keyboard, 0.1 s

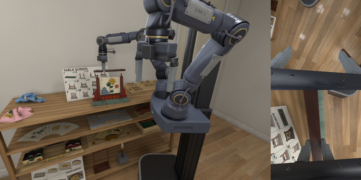R -249 252 1078, 0 100 0, 36 0 -93, 23. L 60 129 406, 0 100 0, 72 0 -69, 110. Base. Camera 544, 1 36 93, 100 -3 0

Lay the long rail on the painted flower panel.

R> f4 x22
